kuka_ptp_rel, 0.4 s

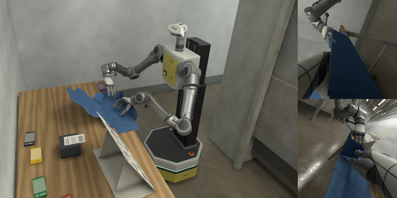R joints 22 38 -11 118 83 -82 -48, 554 -180 4, 17 23 -96, -1 97 23, 40, tips 30 105 101, 29 155 105, 4 166 107, -19 154 109. L joints 24 42 -42 133 31 -57 -26, 564 94 19, 64 -4 -77, -7 99 -10, 60, tips 12 -13 134, 25 -89 135, 7 -89 135, -11 -90 132. Torso joints 604. Base. Camera 1030 1543 1009, -38 -78 -50, -91 41 5

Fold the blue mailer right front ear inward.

R: PTP_REL {A1 2.46, A2 -1.32, A3 -2.11, A4 -1.77, A5 0.50, A6 -0.44, A7 -1.61}
R: GRIP(38.6)
R: SET_index({index_x -0.3, index_y -2.9, index_z 3.4})
R: SET_middle({middle_x 0.8, middle_y -2.2, middle_z 4.9})
R: SET_ring({ring_x 0.4, ring_y 0.0, ring_z 0.0})
L: GRIP(63.4)
L: SET_thumb({thumb_x 0.0, thumb_y -1.3, thumb_z 0.6})
L: SET_index({index_x -1.0, index_y -0.1, index_z 0.8})
